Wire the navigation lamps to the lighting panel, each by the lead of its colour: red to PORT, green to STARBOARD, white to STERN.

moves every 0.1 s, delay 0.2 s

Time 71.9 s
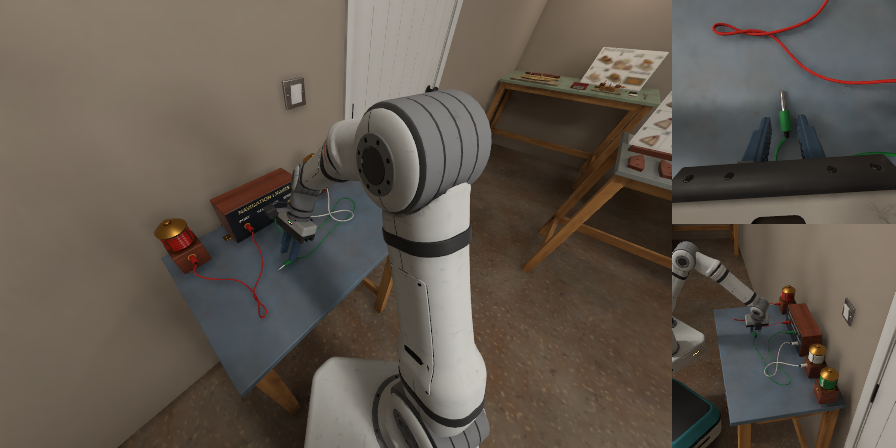C545 R466636353468590470429499570029e518529304

R501513500
R501508500500500500500
R501504500
hold
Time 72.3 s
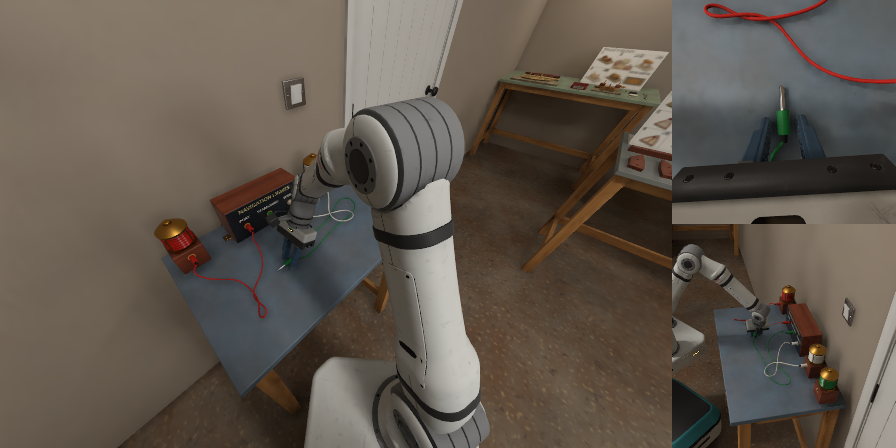C545 R466642354469590469427499569029e517531307

R500501500500500500471
hold
hold
hold
hold
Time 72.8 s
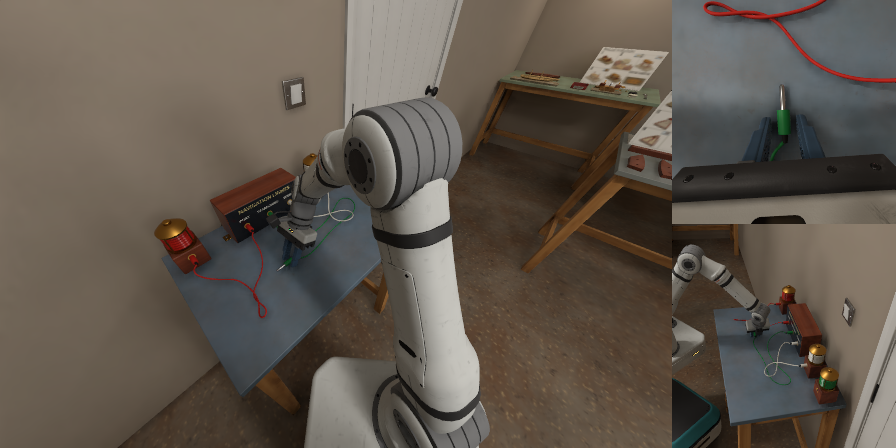C545 R466642354469590469427499569015e516531307

hold
hold
R499497500
R499491500
R500483499
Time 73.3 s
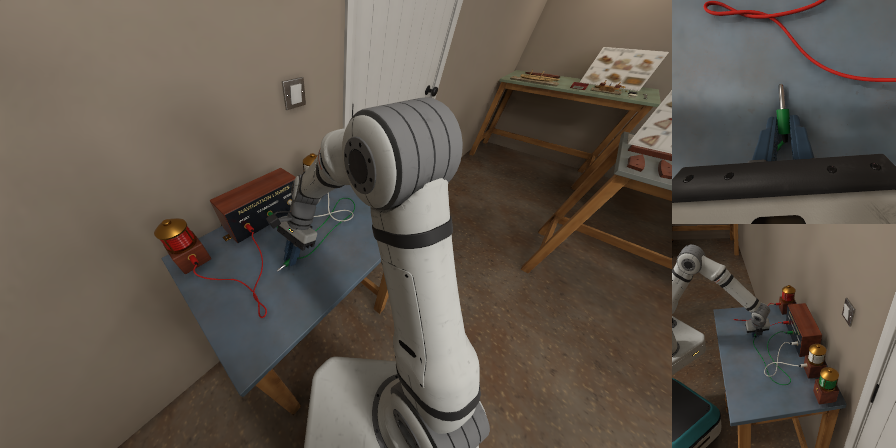C545 R466642354469590469427499569014e516531307

R500478499
R500480500
R500485500
R500491500
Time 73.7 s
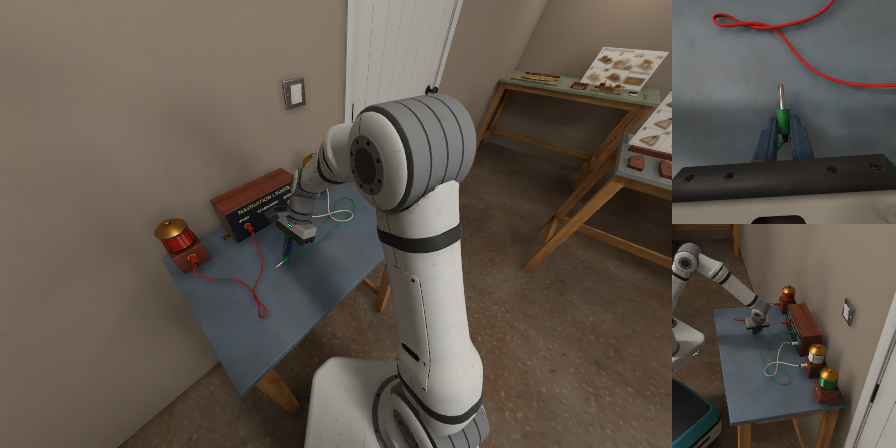C545 R466634353469590469427498569014e518529303

hold
hold
hold
hold
